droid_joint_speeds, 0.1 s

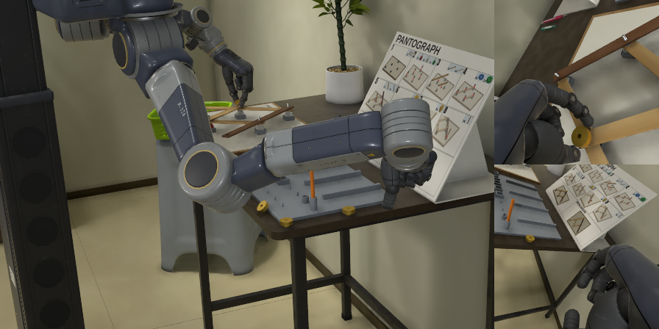R joints 87 59 -43 58 93 -109 -73, 360 -522 134, 6 30 -95, 70 67 26, 16, tips 18 25 107, 17 68 108, 6 43 74, -10 40 66, -22 39 60. L joints 68 80 -94 57 118 -63 -68, 537 428 67, 0 0 -100, -68 73 0, 4, tips -1 -34 125, 31 -61 126, 6 -44 69, -10 -41 62, -22 -41 56. Torso joints 503. Base. Camera -366 -1539 629, 40 86 -33, 90 -44 -6

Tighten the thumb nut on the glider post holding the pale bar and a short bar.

[0.00, 0.00, 0.00, 0.00, 0.00, 0.00, 0.00, 0.83, 0.000, 0.000, 0.000, 0.000, 0.000, 0.000, 0.000, 0.000, 0.000, 0.000, 0.000, 0.000, 0.000, 0.000, 0.000, 0.00, 0.00, 0.00, 0.00, 0.00, 0.00, 0.00, 0.85, 0.063, 0.016, 0.009, -0.071, -0.021, 0.008, 0.000, 0.000, 0.000, 0.000, 0.000, 0.000, 0.000, 0.000, 0.000, 0.000, 0.000, 0.000, 0.00]
